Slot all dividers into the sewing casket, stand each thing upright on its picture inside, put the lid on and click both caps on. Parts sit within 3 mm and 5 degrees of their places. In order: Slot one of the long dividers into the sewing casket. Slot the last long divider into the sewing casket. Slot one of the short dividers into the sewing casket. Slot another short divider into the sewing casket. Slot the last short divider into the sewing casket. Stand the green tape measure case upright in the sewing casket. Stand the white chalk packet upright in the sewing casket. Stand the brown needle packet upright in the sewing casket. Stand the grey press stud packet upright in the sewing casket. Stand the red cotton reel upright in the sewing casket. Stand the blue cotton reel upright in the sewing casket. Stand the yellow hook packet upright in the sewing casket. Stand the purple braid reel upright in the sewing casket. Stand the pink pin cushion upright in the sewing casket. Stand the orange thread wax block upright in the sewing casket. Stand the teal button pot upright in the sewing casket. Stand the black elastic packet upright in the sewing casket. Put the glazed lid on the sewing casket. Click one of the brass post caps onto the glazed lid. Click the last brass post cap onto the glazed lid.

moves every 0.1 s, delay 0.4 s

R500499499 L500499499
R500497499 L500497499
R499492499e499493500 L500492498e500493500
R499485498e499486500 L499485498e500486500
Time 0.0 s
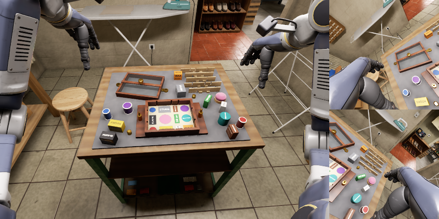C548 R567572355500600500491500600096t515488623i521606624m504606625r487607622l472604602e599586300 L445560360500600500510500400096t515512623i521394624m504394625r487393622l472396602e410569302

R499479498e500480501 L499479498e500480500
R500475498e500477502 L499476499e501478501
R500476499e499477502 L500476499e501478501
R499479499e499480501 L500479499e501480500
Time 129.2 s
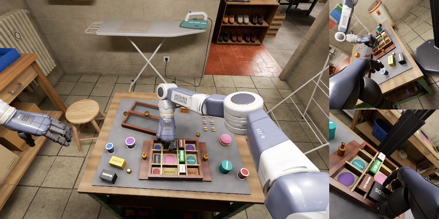C548 R506658343500600500498500400029t515517624i515577625m506545562r490543556l478542551e552580320 L401622321500600500400500493096t515512623i521394624m504394625r487393622l472396602e380590250

Rr500500502
R501499499r500500502l501500502
R501494499r500500502
R501485499r500500502l500500502
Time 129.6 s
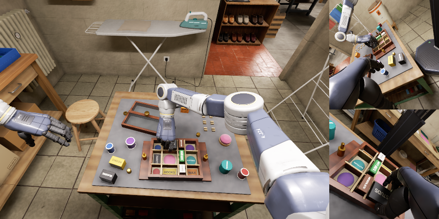C548 R506658343500600500498500400029t515516624i515577625m506543571r490540562l478540556e552580320 L401622321500600500400500493096t515512623i521394624m504394625r487393622l472396602e380590250

R505476497500502500500e512486503
R511469495500506500500e523482503
R522473491500512500500l501500501e539488498
R537484485500519501500e559493489
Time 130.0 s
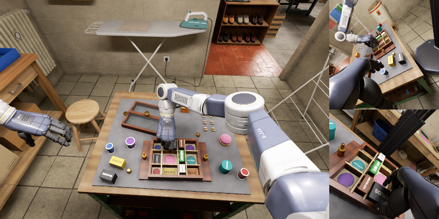C548 R506657343500600500498500400029t515516624i515577625m506543574r490540564l479540558e553580320 L401622321500600500400500493096t515512623i521394624m504394625r487393622l472396602e380590250

R547493480500523501500t501503500i500497500e567499480
R551498478499525500500t501507499i500493499m500500498r500500498l500500499e566502471
R550500478499525500500t501503500i500498500m500501500r499500500l500499500e561500465
R549500479499525500500t500499500i500502500m500500501r500500501e556499459
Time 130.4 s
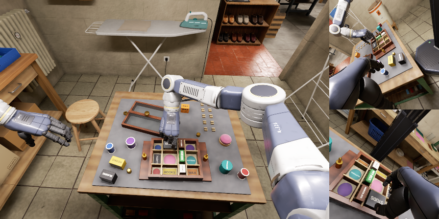C548 R511646341501600501488501401029t515516624i515577625m506543574r490540566l478540559e565573320 L401622321500600500400500493096t515512623i521394624m504394625r487393622l472396602e380590250

R550499479500525500500r500500501e551498454
R550499479500525500500e546499448
R550500479500524500500e539499445
R550500479500524501500e532496444
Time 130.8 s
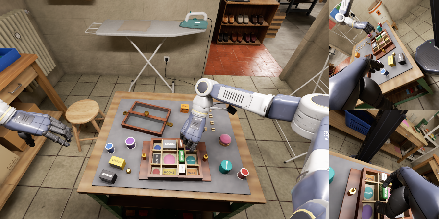C548 R532644332500600500453500412022t516521624i515573625m506543573r490540565l479539559e594572308 L401621321500600500400500493096t515512623i521394624m504394625r487393622l472396602e379590250

R549500479500525500500
R548500480499524500500
R542505482499520500500e511500454
R532513486500515500500e505504467
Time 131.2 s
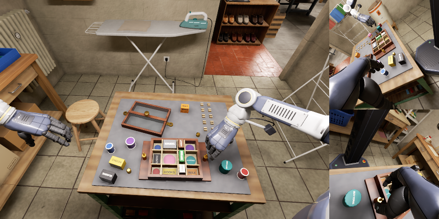C548 R554644323500600501423501436027t515518624i515576625m506543574r490540566l479539559e616572285 L401621321500600500400500493096t515512623i521394624m504394625r487393622l472396602e379590250

R521518491500509500500e501508482
R510519496500504500500e499509494
R503514498
R501506499
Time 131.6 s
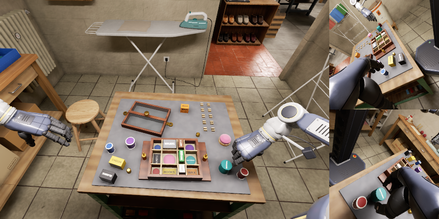C548 R574645315500600500405500468027t515518624i515576625m506543574r490540566l479539559e625571260 L401622321500600500400500493096t515512623i521394624m504394625r487393622l472396602e379590250

hold
hold
hold
hold
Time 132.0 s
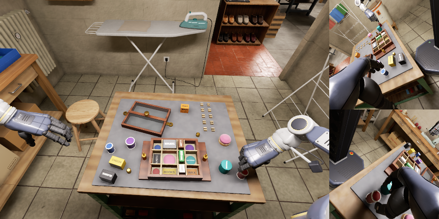C548 R580653313499600500403499476027t515518624i515576625m506543574r490540566l479539559e625574255 L401622321500600500400500493096t515512623i521394624m504394625r487393622l472396602e379590250

hold
R499500500
hold
hold
hold
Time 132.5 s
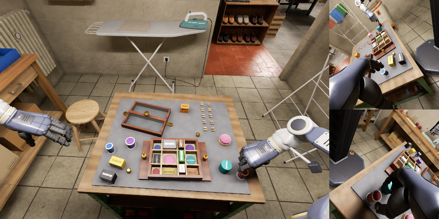C548 R581653313499600500403500476027t515518624i515576625m506543574r490540566l479539559e625574255 L401622321500600500400500493096t515512623i521394624m504394625r487393622l472396602e379590250

R500506498500500499500
R500513498
R500514499
R500511499
R500507499
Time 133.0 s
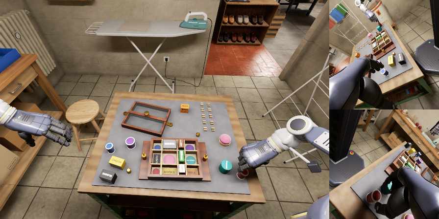C548 R580653313500600500403500476027t515518624i515576625m506543574r490540566l479539559e625575255 L401622321500600500400500493096t515512623i521394624m504394625r487393622l472396602e379590250

hold
hold
Rt500504500i500497500
Rt500512500i500489500
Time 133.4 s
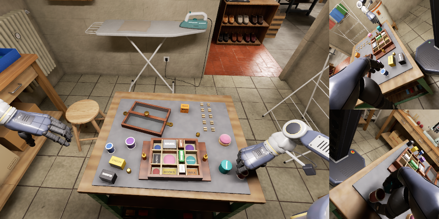C548 R580659313500600500403500476027t515518624i515576625m506543574r490540566l479539559e624578256 L401622321500600500400500493096t515512623i521394624m504394625r487393622l472396602e379590250

Ri500489500
Rt500501500i500499500
Rt500504499i500496499m500500498r500500499l500501499
Rt501509498i501491498m500500497r500500497l501500497
